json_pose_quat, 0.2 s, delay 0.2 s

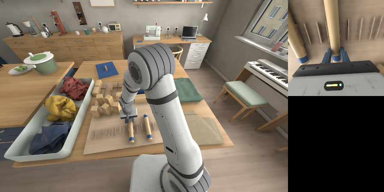R 395 275 870, 0 -1 -100, -20 98 -1, 29. Base. Head 3 46. Camera 4 154 1542, 70 3 -72, 5 -100 0
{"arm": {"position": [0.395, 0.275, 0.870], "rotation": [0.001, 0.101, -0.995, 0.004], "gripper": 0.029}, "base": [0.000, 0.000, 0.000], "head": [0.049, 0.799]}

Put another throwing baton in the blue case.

{"arm": {"position": [0.400, 0.275, 0.922], "rotation": [0.005, -0.009, -1.000, -0.001], "gripper": 0.000}, "head": [0.048, 0.799]}
